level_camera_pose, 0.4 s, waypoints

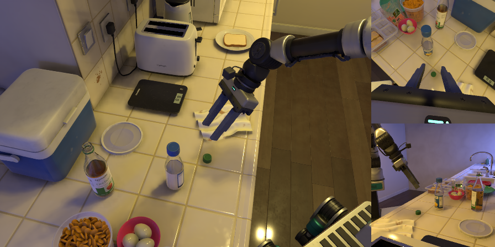R 74 678 583, -49 85 -20, -32 4 95, 53. Camera 853, 0 75 67, 100 1 0
R518669396451585480468504595053

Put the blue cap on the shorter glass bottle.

R525693401431567472465502593053
